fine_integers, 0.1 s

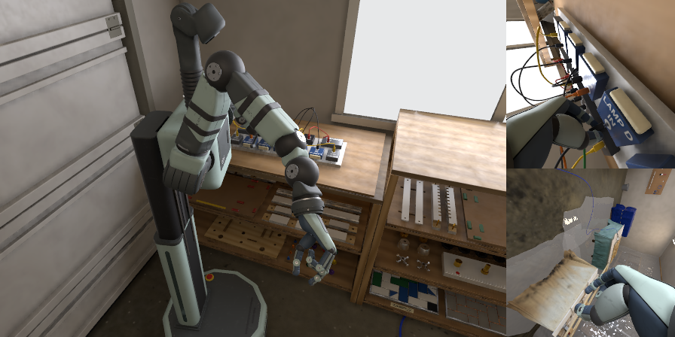R 399 -481 451, -40 -66 -64, 90 -41 -14, 11, tips 12 22 104, 13 56 105, 5 37 62, -8 34 55. L 189 663 82, -24 71 -66, -96 -26 8, 0, tips 10 -31 105, 13 -50 106, 5 -37 53, -8 -37 47. Base. Camera 374 -889 996, -14 80 -58, 99 15 -3
39854,-48125,45141,21111,14582,-11057,1134,1238,2249,10427,1258,5636,10529,520,3650,6214,-838,3389,5520,18900,66273,8185,-19696,15701,9572,17,1045,-3078,10495,1326,-4962,10568,529,-3749,5287,-843,-3651,4700,0,0,0

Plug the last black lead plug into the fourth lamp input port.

39828,-48131,45143,21115,14584,-11056,1167,1176,2238,10441,1250,5603,10526,482,3701,6170,-889,3373,5459,18901,66315,8170,-19693,15704,9569,33,1385,-4278,10100,1531,-3865,10172,526,-3755,5285,-842,-3660,4703,23,13,-1
